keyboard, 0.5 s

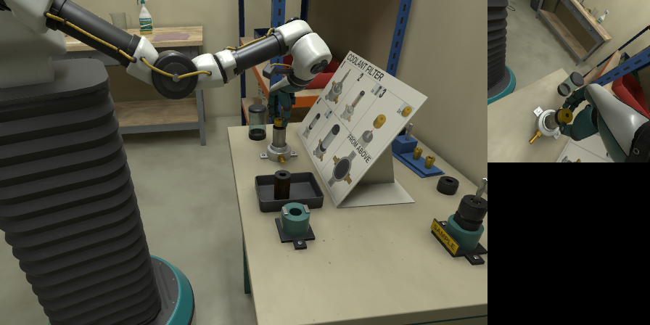R 95 371 849, 0 100 0, -42 0 91, 27, tips 14 25 125, 24 66 126, 7 67 126, -10 40 66, -21 39 60. Base. Camera 491, -1 52 86, 100 2 0

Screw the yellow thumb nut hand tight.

> a1 e51 x17 thumb 2 17 -6 index -2 -8 -4 middle -1 -6 -4 ring 0 0 -3 little 1 0 -3
